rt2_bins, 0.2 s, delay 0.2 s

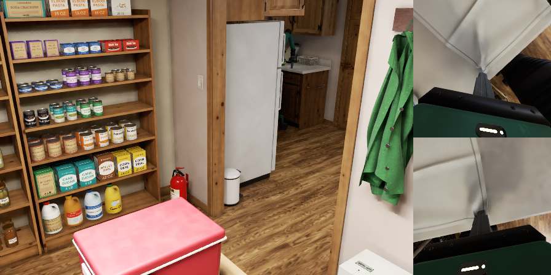R 410 -117 29, 0 -1 -100, 0 -100 1, 0. L 404 143 69, 0 0 -100, -85 -52 0, 0. Base. Camera -3792 -3945 944, 53 77 -34, 82 -57 -1

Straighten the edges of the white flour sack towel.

0 128 122 128 128 128 128 246 128 128 128 128 128 101 248 128 128 128
